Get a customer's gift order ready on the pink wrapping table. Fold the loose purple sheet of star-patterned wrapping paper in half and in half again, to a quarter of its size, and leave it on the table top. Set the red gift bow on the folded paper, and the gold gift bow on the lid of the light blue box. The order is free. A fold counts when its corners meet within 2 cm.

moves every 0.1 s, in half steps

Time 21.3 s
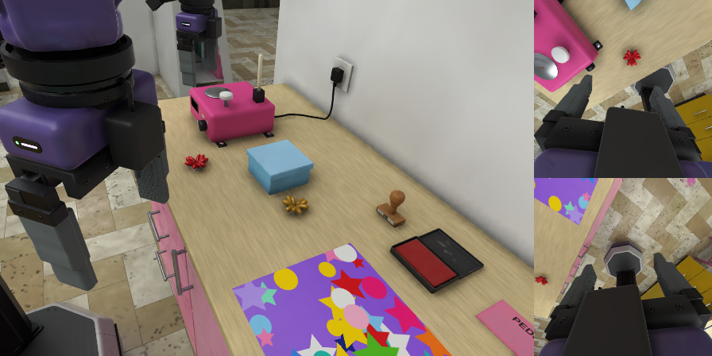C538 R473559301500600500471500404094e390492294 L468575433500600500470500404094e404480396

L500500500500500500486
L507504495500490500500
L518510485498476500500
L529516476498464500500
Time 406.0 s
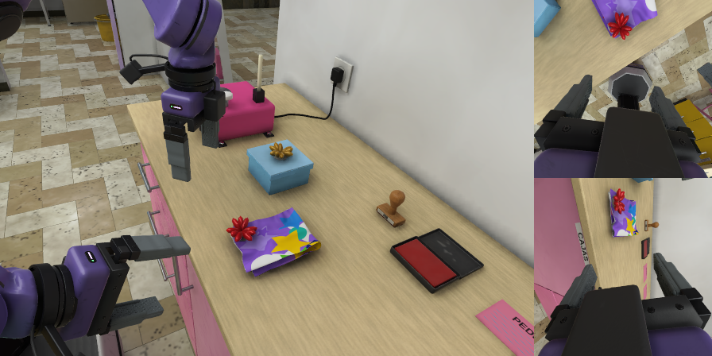C538 R475601321567547557536412531093e375553239 L477585367500600500471500404094e424490419

hold
hold
hold
hold
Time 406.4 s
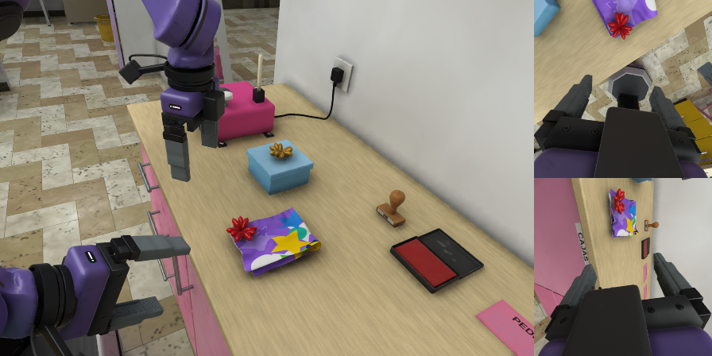C538 R475601321567547557536412531093e375553239 L476585367500600500471500404094e424490419

hold
hold
hold
hold
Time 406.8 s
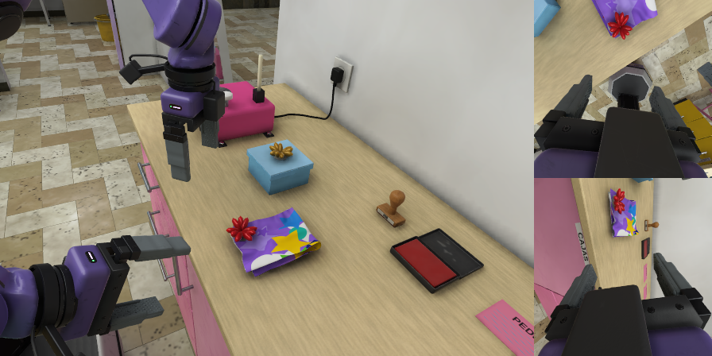C538 R475601321567547557536412531093e375553239 L477585367500600500471500404094e424490419

done
